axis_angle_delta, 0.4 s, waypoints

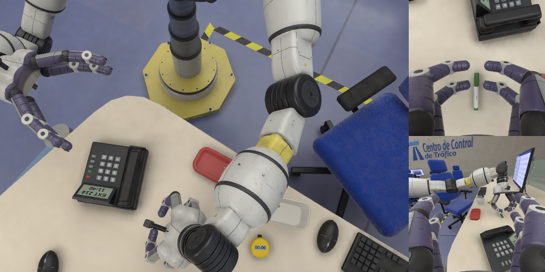R 648 -117 312, 22 97 -7, 97 -23 -5, 202, tips 29 -117 235, 29 116 235, -29 116 235, -29 -116 235. L 918 133 72, -9 -42 -90, -98 20 0, 34, tips 29 30 211, 29 -30 211, -29 -30 211, -29 30 211. Camera 896 253 1031, -28 -5 -96, -17 99 0

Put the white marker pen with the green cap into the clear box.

right position: 0.1 0.0 -0.1; rotation: -0.38 0.83 -0.40 0.1
left position: -0.2 -0.8 -6.0; rotation: -0.04 0.89 0.46 0.1; gripper: 3.4; thumb: 0.0 0.0 0.0; index: 0.0 0.0 0.0; middle: 0.0 0.0 0.0; ring: 0.0 0.0 0.0
